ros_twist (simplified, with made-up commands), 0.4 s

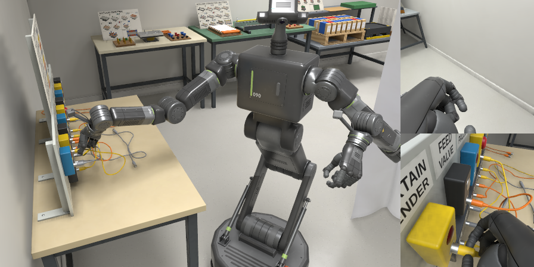R 628 -515 164, 47 -20 -86, -60 -79 -15, 1, tips 16 35 105, 18 58 108, 6 45 62, -10 43 56, -22 42 51. L 364 356 235, 29 -48 -82, -86 -50 -1, 11, tips 17 -28 107, 17 -66 108, 7 -43 74, -10 -41 66, -21 -40 59. Base. Camera 1275 562 880, -70 -52 -48, -59 81 -2

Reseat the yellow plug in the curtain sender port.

right_twist: {linear: {x: 0.004, y: -0.003, z: 0.001}, angular: {x: 0.00, y: 0.00, z: 0.00}}
right_gripper: {position: 0.000}
right_thumb: {thumb_x: -0.003, thumb_y: 0.002, thumb_z: -0.001}
right_index: {index_x: 0.000, index_y: 0.000, index_z: 0.000}
right_middle: {middle_x: 0.000, middle_y: 0.000, middle_z: 0.000}
right_ring: {ring_x: 0.000, ring_y: 0.000, ring_z: 0.000}
right_little: {little_x: 0.000, little_y: 0.000, little_z: 0.000}
left_twist: {linear: {x: 0.000, y: 0.000, z: 0.000}, angular: {x: 0.00, y: 0.00, z: 0.00}}
left_gripper: {position: 0.012}
left_thumb: {thumb_x: 0.000, thumb_y: 0.000, thumb_z: 0.000}
left_index: {index_x: 0.000, index_y: 0.000, index_z: 0.000}
left_middle: {middle_x: 0.000, middle_y: 0.000, middle_z: 0.000}
left_ring: {ring_x: 0.000, ring_y: 0.000, ring_z: 0.000}
left_little: {little_x: 0.000, little_y: 0.000, little_z: 0.000}
cmd_vel: {linear: {x: 0.000, y: 0.000}, angular: {z: 0.000}}
